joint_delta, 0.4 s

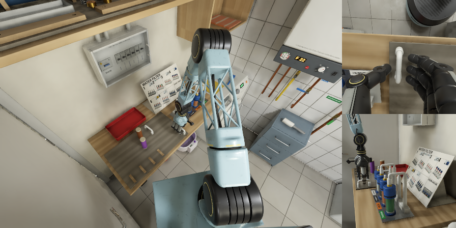R joints 7 56 7 113 -27 13 -101, 630 -9 61, 0 0 -100, -58 82 0, 35, tips 0 -30 175, 30 29 178, 0 28 178, -30 29 178. Torso joints 780. Camera 15 189 1045, 61 -12 -78, -19 -98 0

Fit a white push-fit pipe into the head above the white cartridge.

R500499500501500500500489t500505501i500494500m500494500r500494500
